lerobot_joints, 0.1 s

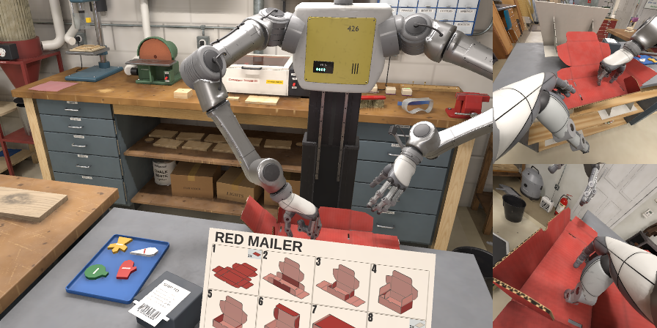R joints 77 36 -127 92 25 6 43, 537 -49 858, 0 1 -100, 1 100 1, 33, tips 13 15 133, 17 81 135, 7 47 76, -11 44 68. L joints 38 70 -100 129 -26 -38 144, 395 144 943, -8 -60 -80, -100 0 10, 104, tips 9 9 133, 25 -112 135, 7 -112 135, -11 -113 131. Torso joints 880. Base. Camera 1538 18 1568, -88 -21 -43, -23 97 -1
{"right_j1.pos": 76.7, "right_j2.pos": 36.4, "right_j3.pos": -127.1, "right_j4.pos": 92.2, "right_j5.pos": 25.1, "right_j6.pos": 6.2, "right_j7.pos": 43.1, "right_grip.pos": 32, "right_thumb_x.pos": 12.8, "right_thumb_y.pos": 14.9, "right_thumb_z.pos": 133.1, "right_index_x.pos": 16.8, "right_index_y.pos": 81.5, "right_index_z.pos": 134.6, "right_middle_x.pos": 7.1, "right_middle_y.pos": 47.1, "right_middle_z.pos": 76.3, "right_ring_x.pos": -10.8, "right_ring_y.pos": 43.7, "right_ring_z.pos": 67.8, "left_j1.pos": 37.8, "left_j2.pos": 69.7, "left_j3.pos": -99.8, "left_j4.pos": 128.9, "left_j5.pos": -26.4, "left_j6.pos": -37.5, "left_j7.pos": 143.8, "left_grip.pos": 100, "left_thumb_x.pos": 8.9, "left_thumb_y.pos": 9.2, "left_thumb_z.pos": 132.8, "left_index_x.pos": 25.1, "left_index_y.pos": -111.8, "left_index_z.pos": 134.8, "left_middle_x.pos": 6.6, "left_middle_y.pos": -112.3, "left_middle_z.pos": 135.4, "left_ring_x.pos": -11.2, "left_ring_y.pos": -112.9, "left_ring_z.pos": 131.4, "t1.pos": 880.0, "forward.pos": 0.0, "left.pos": 0.0, "turn_left.pos": 0.0}

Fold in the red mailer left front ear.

{"right_j1.pos": 75.7, "right_j2.pos": 35.9, "right_j3.pos": -127.0, "right_j4.pos": 91.0, "right_j5.pos": 25.1, "right_j6.pos": 6.8, "right_j7.pos": 42.7, "right_grip.pos": 37, "right_thumb_x.pos": 11.8, "right_thumb_y.pos": 12.9, "right_thumb_z.pos": 134.1, "right_index_x.pos": 16.7, "right_index_y.pos": 88.3, "right_index_z.pos": 135.4, "right_middle_x.pos": 7.1, "right_middle_y.pos": 47.1, "right_middle_z.pos": 78.3, "right_ring_x.pos": -10.8, "right_ring_y.pos": 43.7, "right_ring_z.pos": 68.1, "left_j1.pos": 36.4, "left_j2.pos": 69.7, "left_j3.pos": -99.0, "left_j4.pos": 128.5, "left_j5.pos": -27.9, "left_j6.pos": -37.6, "left_j7.pos": 145.8, "left_grip.pos": 100, "left_thumb_x.pos": 9.2, "left_thumb_y.pos": 10.1, "left_thumb_z.pos": 132.5, "left_index_x.pos": 25.1, "left_index_y.pos": -112.6, "left_index_z.pos": 134.5, "left_middle_x.pos": 6.6, "left_middle_y.pos": -113.0, "left_middle_z.pos": 135.3, "left_ring_x.pos": -11.2, "left_ring_y.pos": -113.5, "left_ring_z.pos": 131.3, "t1.pos": 879.7, "forward.pos": 0.0, "left.pos": 0.0, "turn_left.pos": 0.0}
